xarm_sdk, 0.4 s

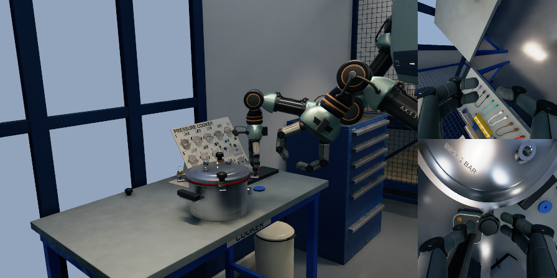R 561 -187 188, -1 -1 -100, 18 -98 1, 42, tips 0 -30 145, 12 29 146, -12 29 147. L 437 282 319, 58 0 -81, -81 0 -58, 25, tips 0 22 130, 12 -20 131, -12 -20 130. Base. Camera 438 1131 556, 21 -96 -20, -98 -21 -4
right.set_servo_cartesian([561.1, -187.2, 187.9, 179.7, 0.4, 10.5])
right.set_gripper_position(280)
right.move_thumb(0.0, -29.6, 145.4)
right.move_index(11.5, 29.0, 146.3)
right.move_middle(-11.5, 29.1, 146.9)
left.set_servo_cartesian([436.6, 282.1, 319.4, -144.5, -0.1, -90.2])
left.set_gripper_position(167)
left.move_thumb(0.0, 21.7, 129.9)
left.move_index(11.5, -20.4, 130.5)
left.move_middle(-11.5, -20.0, 130.1)
base.move(0.0, 0.0, 0.0)

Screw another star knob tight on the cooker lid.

right.set_servo_cartesian([560.3, -188.3, 187.9, 179.7, 0.5, 62.7])
right.set_gripper_position(278)
right.move_thumb(0.0, -30.2, 145.7)
right.move_index(11.5, 28.4, 146.4)
right.move_middle(-11.5, 29.5, 146.3)
left.set_servo_cartesian([437.0, 282.0, 319.2, -144.5, -0.1, -90.2])
left.move_thumb(0.0, 22.4, 129.9)
left.move_index(11.5, -20.5, 130.4)
left.move_middle(-11.5, -20.1, 130.0)
base.move(0.0, 0.1, 0.0)
